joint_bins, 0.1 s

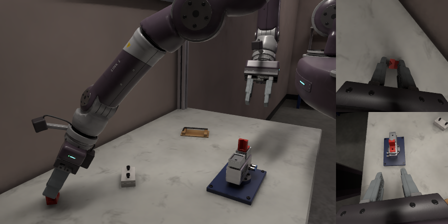R joints 12 -1 57 126 85 37 -4, 243 -89 187, 5 61 -79, 100 -7 0, 41. L joints 5 66 39 32 -45 20 -114, 658 295 42, 44 28 -85, 53 -85 -1, 27. Torso joints 854. Base. Camera 238 702 378, 32 -90 -29, -94 -33 0

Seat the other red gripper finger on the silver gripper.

128 128 128 128 128 128 128 111 128 130 127 127 128 128 128 74 128 128 128 128
